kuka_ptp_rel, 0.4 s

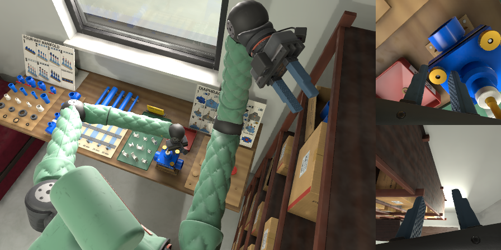R joints 87 -10 -2 105 40 90 73, 423 -305 1091, -63 -76 -13, 4 -20 98, 40. L joints 66 40 -94 109 -114 78 117, 661 107 115, 0 0 -100, -70 71 0, 31. Torso joints 841. Base. Camera 46 -250 1482, 49 23 -84, 44 -90 1

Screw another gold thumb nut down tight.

R: PTP_REL {A1 0.15, A2 0.01, A3 0.03, A4 -0.16, A5 0.01, A6 0.01, A7 0.01}
L: PTP_REL {A1 -2.30, A2 0.18, A3 3.05, A4 0.00, A5 -0.75, A6 1.70, A7 26.32}
L: GRIP(15.4)
SET_torso({t1 -1.4})
